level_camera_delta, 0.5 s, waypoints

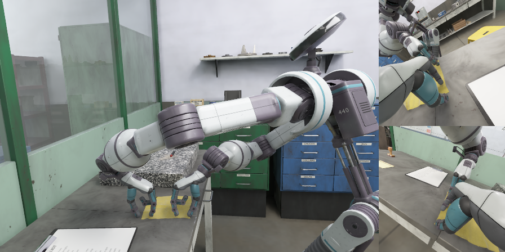R -46 537 981, -13 94 -30, -99 -14 -3, 16, tips 22 32 153, 23 84 155, 8 54 92. L -202 538 989, 7 100 -7, -100 7 0, 18, tips 21 -32 153, 23 -85 155, 9 -55 93. Camera 1401, -1 19 98, 100 4 0

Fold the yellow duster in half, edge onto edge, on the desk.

R501503500500500500506t499493502i500500500m500500500 L513474527500500500501t500501500i500500500m499501500
